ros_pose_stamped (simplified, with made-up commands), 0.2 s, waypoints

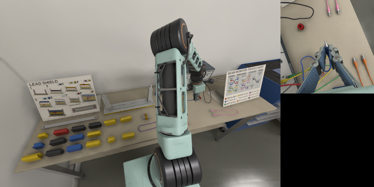R 380 -415 140, -5 -37 -93, -99 16 -1, 10. Base. Head -14 46. Camera -2 115 707, 67 -17 -72, -25 -97 0
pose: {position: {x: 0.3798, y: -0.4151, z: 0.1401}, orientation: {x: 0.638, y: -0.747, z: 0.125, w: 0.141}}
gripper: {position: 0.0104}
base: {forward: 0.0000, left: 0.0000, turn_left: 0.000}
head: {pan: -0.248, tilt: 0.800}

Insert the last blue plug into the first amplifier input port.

pose: {position: {x: 0.3959, y: -0.4088, z: 0.1501}, orientation: {x: 0.733, y: -0.654, z: 0.143, w: 0.123}}
gripper: {position: 0.0000}
head: {pan: -0.248, tilt: 0.799}
